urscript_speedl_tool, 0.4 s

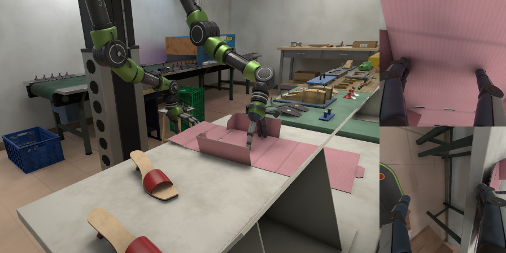R -21 454 1173, 57 71 -41, 57 -71 -42, 126, tips 0 -75 145, 12 74 147, -12 73 147. L 238 397 919, 0 100 0, -56 0 -83, 126, tips 0 75 146, 12 -74 147, -12 -74 147. Base. Camera 1213, -1 34 94, 100 4 0

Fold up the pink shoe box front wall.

speedl(in_tool([-0.004, 0.079, -0.026, 0.00, 0.00, 0.00]), a=5) # right
rq_move(0) # right
set_thumb([0.000, 0.000, 0.000]) # right
set_index([0.000, 0.000, 0.000]) # right
set_middle([0.000, 0.000, 0.000]) # right
speedl(in_tool([0.000, 0.000, 0.000, 0.00, 0.00, 0.00]), a=5) # left
rq_move(18) # left
set_thumb([0.000, 0.000, 0.000]) # left
set_index([0.000, 0.000, 0.000]) # left
set_middle([0.000, 0.000, 0.000]) # left
set_base([0.000, 0.000, 0.000])
